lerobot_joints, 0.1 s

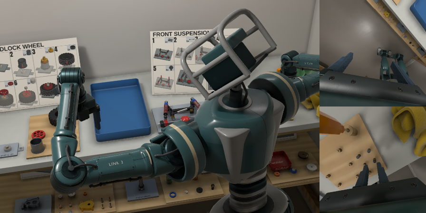R joints 68 112 -87 111 -88 71 -131, 242 -551 65, 0 0 -100, -78 -63 0, 24. L joints 128 78 -96 113 111 -115 39, 339 372 308, 0 0 -100, 0 -100 0, 110. Torso joints 406. Base. Camera -733 849 1213, 65 -49 -58, -61 -79 -3
{"right_j1.pos": 68.1, "right_j2.pos": 112.4, "right_j3.pos": -86.6, "right_j4.pos": 110.7, "right_j5.pos": -87.9, "right_j6.pos": 71.1, "right_j7.pos": -130.8, "right_grip.pos": 22, "left_j1.pos": 127.9, "left_j2.pos": 77.6, "left_j3.pos": -95.9, "left_j4.pos": 112.6, "left_j5.pos": 110.8, "left_j6.pos": -115.1, "left_j7.pos": 39.4, "left_grip.pos": 100, "t1.pos": 405.7, "forward.pos": 0.0, "left.pos": 0.0, "turn_left.pos": 0.0}

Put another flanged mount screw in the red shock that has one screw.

{"right_j1.pos": 67.4, "right_j2.pos": 112.4, "right_j3.pos": -88.4, "right_j4.pos": 109.4, "right_j5.pos": -88.1, "right_j6.pos": 68.7, "right_j7.pos": -132.7, "right_grip.pos": 22, "left_j1.pos": 127.9, "left_j2.pos": 77.6, "left_j3.pos": -95.9, "left_j4.pos": 112.6, "left_j5.pos": 110.7, "left_j6.pos": -115.1, "left_j7.pos": 39.3, "left_grip.pos": 100, "t1.pos": 405.7, "forward.pos": -0.1, "left.pos": -0.2, "turn_left.pos": 0.0}
